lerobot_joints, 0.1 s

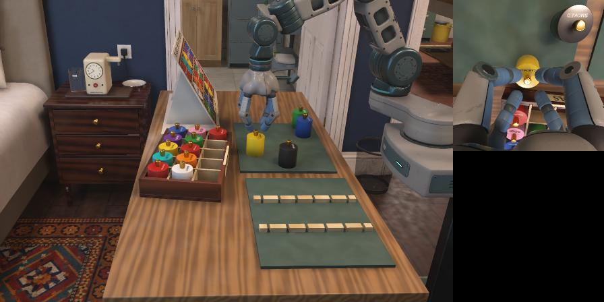R joints 65 -74 25 97 0 58 -35, 531 -81 107, 0 0 -100, 71 70 0, 35, tips 0 -27 157, 27 0 157, 0 27 158, -27 0 158. Torso joints 596. Base. Camera 684 1111 585, -5 -90 -43, -100 4 2
{"j1.pos": 64.6, "j2.pos": -74.4, "j3.pos": 25.2, "j4.pos": 96.7, "j5.pos": 0.0, "j6.pos": 58.2, "j7.pos": -34.8, "grip.pos": 22, "thumb_x.pos": 0.0, "thumb_y.pos": -26.7, "thumb_z.pos": 157.4, "index_x.pos": 26.7, "index_y.pos": 0.0, "index_z.pos": 157.2, "middle_x.pos": 0.0, "middle_y.pos": 26.8, "middle_z.pos": 157.6, "ring_x.pos": -26.8, "ring_y.pos": 0.0, "ring_z.pos": 157.8, "t1.pos": 595.7, "forward.pos": 0.0, "left.pos": 0.0, "turn_left.pos": 0.0}

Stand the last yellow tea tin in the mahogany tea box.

{"j1.pos": 66.6, "j2.pos": -76.5, "j3.pos": 27.4, "j4.pos": 95.1, "j5.pos": 0.0, "j6.pos": 57.5, "j7.pos": -34.7, "grip.pos": 21, "thumb_x.pos": 0.0, "thumb_y.pos": -26.5, "thumb_z.pos": 157.4, "index_x.pos": 26.7, "index_y.pos": 0.0, "index_z.pos": 157.2, "middle_x.pos": 0.0, "middle_y.pos": 26.7, "middle_z.pos": 157.4, "ring_x.pos": -26.7, "ring_y.pos": 0.0, "ring_z.pos": 157.8, "t1.pos": 595.4, "forward.pos": 0.0, "left.pos": 0.0, "turn_left.pos": 0.0}
